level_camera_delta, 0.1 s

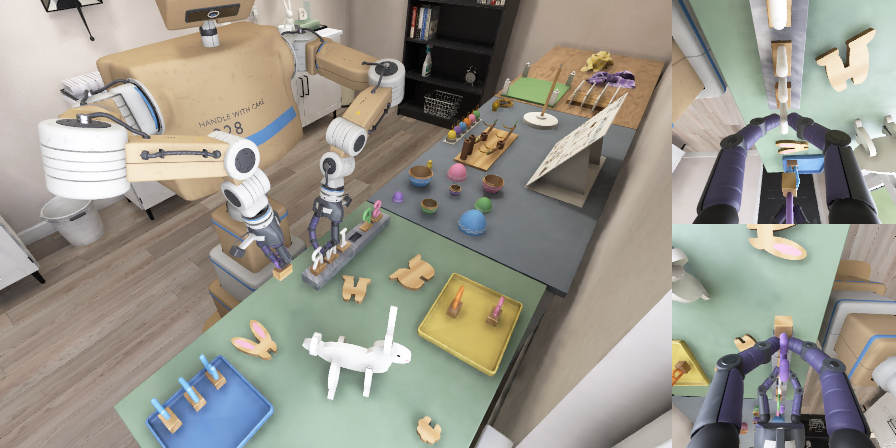R -150 601 551, 10 99 13, -78 0 62, 4, tips 0 -11 146, 0 10 147. L -58 675 666, -22 94 -27, 77 -1 -64, 5, tips 0 11 146, 0 -11 146. Base. Camera 1547, -2 66 75, 100 2 0

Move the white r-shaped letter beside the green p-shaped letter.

R500500500500500500496t500505498i500492496 L500470500500500500495t500493497i500510497 B500500500
